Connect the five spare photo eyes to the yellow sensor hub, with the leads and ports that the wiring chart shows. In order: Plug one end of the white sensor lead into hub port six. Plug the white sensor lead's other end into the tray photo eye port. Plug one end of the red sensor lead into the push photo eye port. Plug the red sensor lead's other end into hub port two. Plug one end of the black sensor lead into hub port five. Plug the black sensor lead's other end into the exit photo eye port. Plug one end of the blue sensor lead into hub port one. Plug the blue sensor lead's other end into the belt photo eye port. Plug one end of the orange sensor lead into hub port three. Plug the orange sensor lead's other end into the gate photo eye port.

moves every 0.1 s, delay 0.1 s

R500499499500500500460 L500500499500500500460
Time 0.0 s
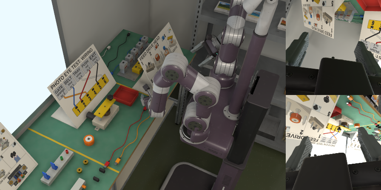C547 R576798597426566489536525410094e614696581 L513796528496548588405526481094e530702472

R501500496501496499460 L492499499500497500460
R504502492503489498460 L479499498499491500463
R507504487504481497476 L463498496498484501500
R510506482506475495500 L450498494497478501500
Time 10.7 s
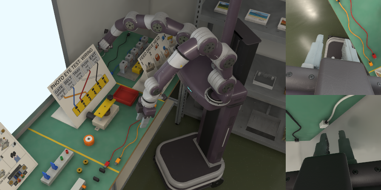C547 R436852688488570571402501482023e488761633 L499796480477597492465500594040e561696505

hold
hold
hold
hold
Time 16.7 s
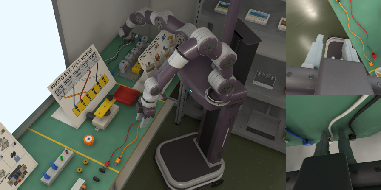C547 R481863728520573565404500529022e504770660 L499796480477597491465500594040e561696505

R500465494500499500500
R500457489500498500518
R499453481500496501500
R499451473499494501500 L501499499500501500500
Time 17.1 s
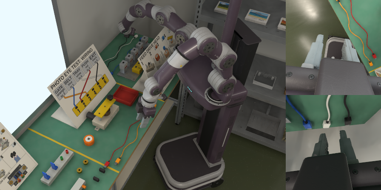C547 R480848725518573566404499527039e504756658 L499796480477597491465500594040e561696505

R499451464499491501500 L500499499497505498500
R499451458499489501500 L498499499494511496500
R498452454499487501500 L496499499491517494500
R497454452499487502500e514448468 L494499499489522492500e495503503
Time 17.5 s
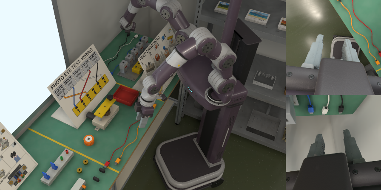C547 R479828709506573568401497512040e507731649 L498796479480597488475507597040e560696505

R495458448499487502500 L492498499487526491500e490505506
R493463445499487501500 L492498500486528490500e489505507
R491469443499486501500 L492498499485528490500e489505508
R488474440498485502500 L492498498485528490500e490505508
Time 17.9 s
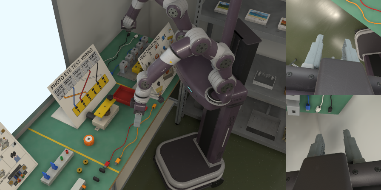C547 R476811687490573567401494492040e513711634 L494796479487596475515526595040e555699508

R486480437498485502500 L491497498485528490500e491505508
R485485436499485502500 L491497499485528491500e491505508
R483489435499485502500 L490497499485528490500e492504508
R483491435499485502500 L490497499485528490500e493504508
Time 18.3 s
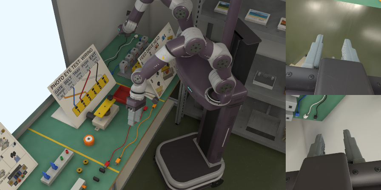C547 R470803661473573563405491470040e520702618 L490795479488591459556540572040e551701511

R482491434499485502500 L489498500485528490500e494504508
R483490435499485502500 L489497500486528490500e496504507
R483490435498485502500e505497485 L489497500486528490500e496502506
R483491434498485502500e507499475 L489497500485528491500
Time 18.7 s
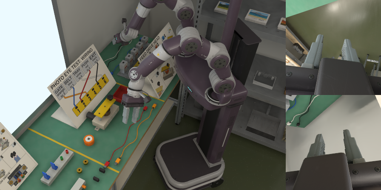C547 R462799633459573555414488451040e522699606 L484794479482583447585540533040e549702514

R482490433499485503500e505500475 L489497500485529491500
R483491434499485503500e504501476 L489497500486528490500
R484490437499486502500e502501478 L489496501487526491500
R485492442499486502500e501502480 L490497501488523492500
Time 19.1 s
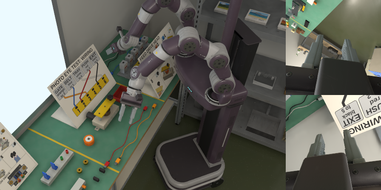C547 R455796606445571544426485434040e525699595 L479793479470574440595529488040e548704516

R487492451499488502500e500502484 L492497501490519494500
R490494460499490501500e500502487 L495498502492515495500
R494495471499493501500e500502491 L497498501494511497500
R496497481499496501500e499501494 L498498501496507498500
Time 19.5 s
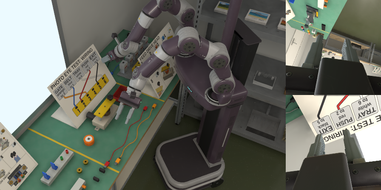C547 R450793587438571535438483424040e525699588 L476792480461569439590516460040e548704517

R498498491e499501497 L499499501498504499500
Re500500499
R501499500 L501499500
hold
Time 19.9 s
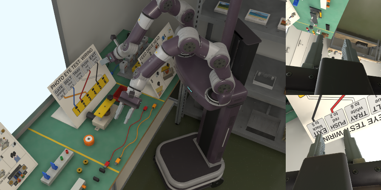C547 R449793583437570533439482422040e525700586 L475792480458568439588514455040e548704517

R501499500500499500500
R501499500
B500499497
B498497489
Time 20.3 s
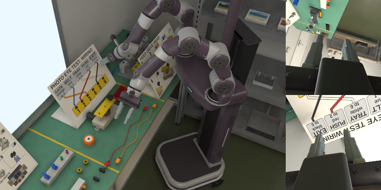C547 R449793583437570533440482422040e525700587 L475792480458568440588514455040e548704517

B496495477
B493492464
B491489453
B489486443
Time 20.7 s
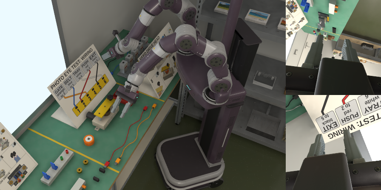C547 R452793597440570538434483427040e527700593 L469792492454568443584514448040e546704522

B488485434
B487484428
B486483423
B485482421
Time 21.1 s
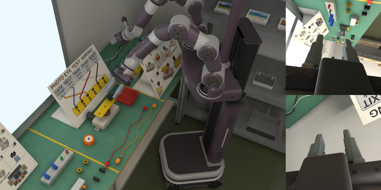C547 R463793633448571549421482441040e536700612 L460792526443568453572514433040e541704539

B485482421
B485482424
B486483427
B488485434
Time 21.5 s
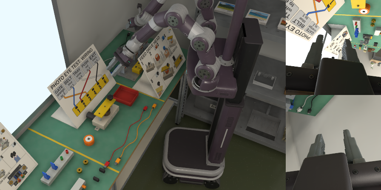C547 R485793670461571559410482461040e551700633 L457792567434568467555514418040e539704561

B489487442
B491489452
B493491462
B495494474
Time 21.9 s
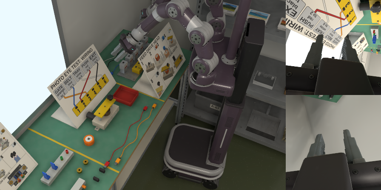C547 R505793692471571565405482476040e566700646 L461792595430568478541514410040e541704577

B498497487
B505495490
B516488479
B527479464
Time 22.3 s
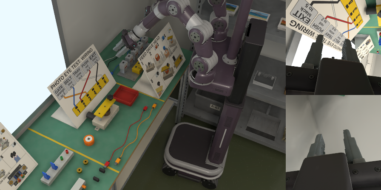C547 R511792698474570566404482481040e570700651 L462792603429568482537514408040e542704583

B533475456
B530477459
B520485473
hold
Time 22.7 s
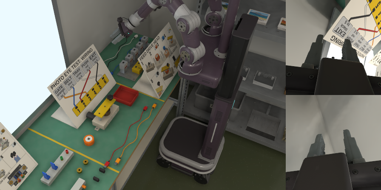C547 R515794725482571568402483492040e569700668 L455793637427568490526513404040e533704604

hold
hold
hold
hold
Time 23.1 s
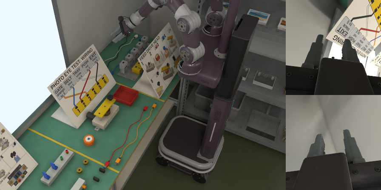C547 R517791723482570569402482493040e570699670 L457791635427568491525515404040e533704606

hold
hold
hold
hold
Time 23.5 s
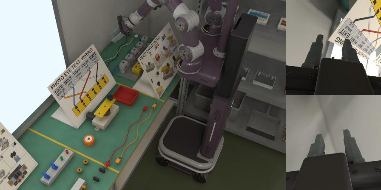C547 R516793725482571569402483493040e569700670 L456792637427568491525514404040e532704607

hold
R495510503499501499510 L494509503499501499516
R489521506498503498500 L487519507499502498500
R483533508497504497500 L480530511498503497500
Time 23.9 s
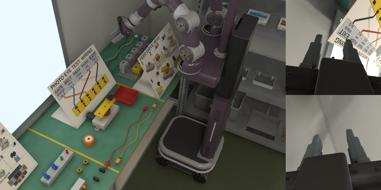C547 R515795725484571568402483494050e568701671 L454795637428568491524513404055e531705607

R479540509496505496500 L475537513498504496500
R476546510496506496500 L472543515497505495500
R474548511495507496500 L471546515497505495500
R474550512495507496500 L470547516498506496500
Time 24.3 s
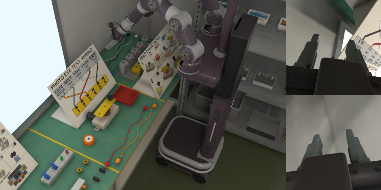C547 R505813730494576565401490503050e553714676 L443811643432573492520507402056e520718614

R474551512495506496500 L470547517498506496500
R476549511496506496500 L472545516498505496500
R478546509496505497500 L475544514498505496500
R484541506497504498500 L480540510499504498500
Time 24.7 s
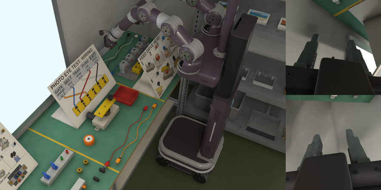C547 R494835735506580559401497514050e539737683 L430832650437577493513502401056e508738621

R489536504498502499500 L487535507499503499500
R494532503 L493531504
R497529501500500500500 L497528503
R499522500 L499521501501501500500
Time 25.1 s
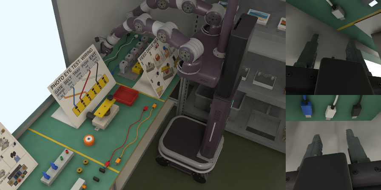C547 R489850737510582556402500517050e535758685 L425847653439579493510499401056e503756623

R500514500 L500515500
R501507499
L501501499
hold
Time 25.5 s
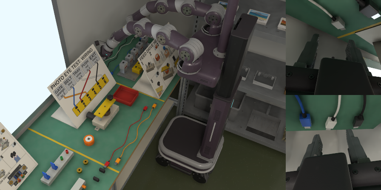C547 R489856737510582556402500517050e534766685 L424852653439579494510500400056e503764623

L502499499
hold
hold
R502506501500500500492 L501506498500498499491
R502513502 L502514497500497498500
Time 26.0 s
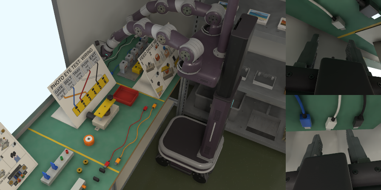C547 R489856737510582556401500517050e534766685 L424853653439579494510500400056e503764623

R502514502 L502518497500496497500
R502511501 L501516497500497497500
R502508501 L501512498500498499500
R502506501 L501508498501499500500
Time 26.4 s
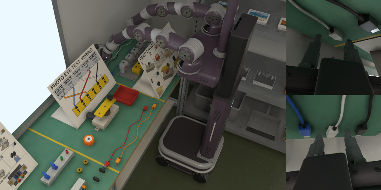C547 R489862738510582556402501517042e535772686 L424860652443582491515499401047e503772623

R501505501 L500506499
R501505500 L500505499500500500500
L501506498
L500504499
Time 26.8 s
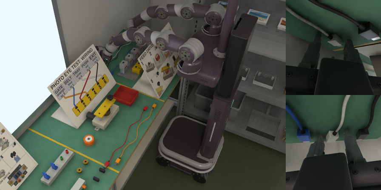C547 R489864738510582556402500517042e535776686 L424863652443582491516500401047e503777622

hold
hold
R501501500
hold
R501501500500500500460
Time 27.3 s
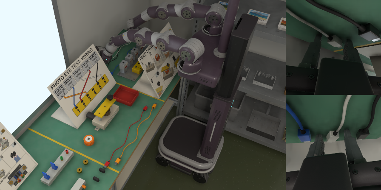C547 R489864738510582556401500517042e535776686 L424863652443582491515500401046e503779622

R501500500500500500460
R501500500500500500475 L500501498500499500460
L500500498500499500460
L500500498499500500460
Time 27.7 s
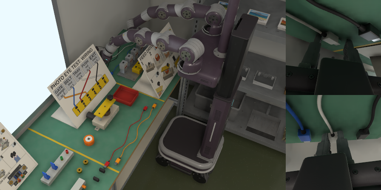C547 R489864738510582556401500517017e535776686 L424863652443582491516500401045e503779622

L502500499499500500482
hold
hold
hold
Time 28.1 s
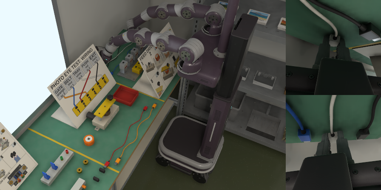C547 R489864738510582556402500517017e535776686 L424863652443582490516500401017e503779622

hold
R500490499 L503489500
R500479498500501501500 L505476501501499500500
R502468495499504503500 L510460502504494500500
R505462491498508504500 L518453501506487499500
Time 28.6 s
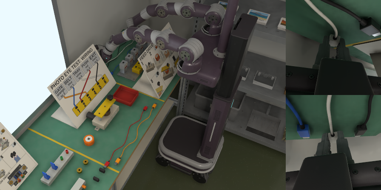C547 R489861738510582556402500518017e535771686 L424859653443582491516500401017e503773623

R510460489497514507500 L526455501510478498500
R513462488495519509500 L531464500513472497500
R515466487494523511500 L533470499514469497500
R517469485493525512500 L534473499514468496500
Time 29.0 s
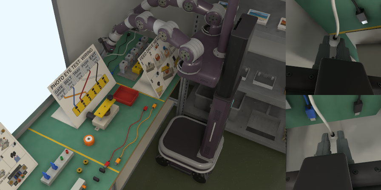C547 R492845734511585551407491535017e536752685 L433843654447584488543514411017e506752625

R518471485493525512500 L534474500515468497500
R518472485493526512500 L534474500515468497500
R517472485493526513500 L534474500515468497500
R517472485493526513500 L533475500515468496500
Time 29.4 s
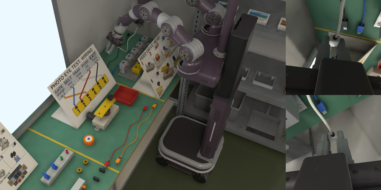C547 R499833728511591539428480566017e541735685 L447832654457589485577528443017e511737625

R517473485493526513500 L533474501515468496500
R516473485493526513500 L533474501515468497500
R516472486493525513500 L533474501515468497500
R516472486493525513500 L533474501515468497500
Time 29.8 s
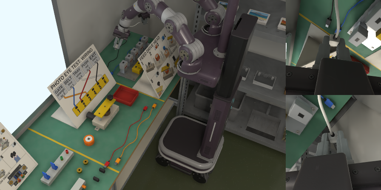C547 R505822722505596527462477589017e550721685 L460822655467594488594532490017e518725622

R516472486493525513500 L533474501515468497500
R515472486493525513500 L532474501515468497500
R514473487493525512500 L532474501515469497500
R514474488493524511500 L531474502515469497500
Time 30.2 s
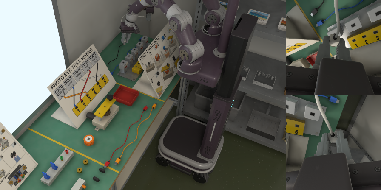C547 R512811717494598518500482598017e561708682 L474811655474596496588526540017e525713617

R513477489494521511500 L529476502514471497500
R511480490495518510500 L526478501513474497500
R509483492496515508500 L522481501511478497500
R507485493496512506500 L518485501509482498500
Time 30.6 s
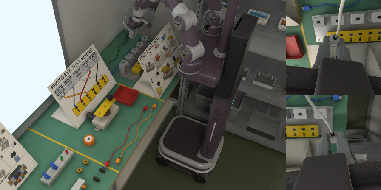C547 R517802713483598513533493594017e572699679 L486802656477597506564511576017e534703611

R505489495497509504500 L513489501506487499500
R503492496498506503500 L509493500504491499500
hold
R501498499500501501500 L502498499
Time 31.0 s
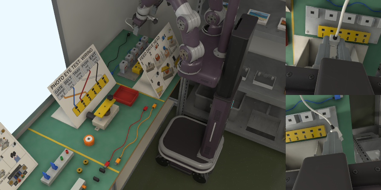C547 R519797710478597512546500589000e577696676 L491797657477597511547501588017e538699607

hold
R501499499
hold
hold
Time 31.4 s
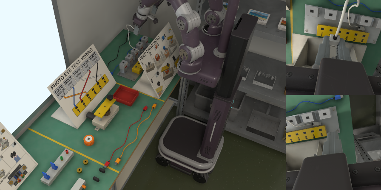C547 R519797710477597512547500588000e577696676 L492797657477597511547501588017e539699607

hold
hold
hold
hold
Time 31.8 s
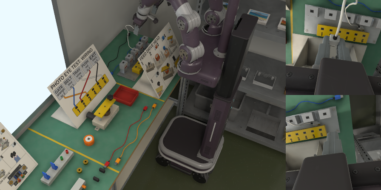C547 R519797710477597512547500588000e577696676 L492797657477597511547501588017e539699607

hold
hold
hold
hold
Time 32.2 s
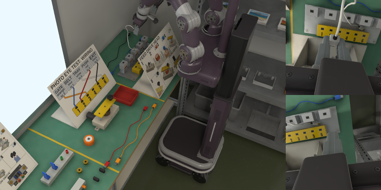C547 R519797710477597512547500588000e577696676 L492797657477597511547501588017e539699607

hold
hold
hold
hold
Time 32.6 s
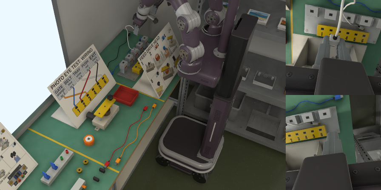C547 R519797710477597512547500588000e577696676 L492797657477597511547501588017e539699607

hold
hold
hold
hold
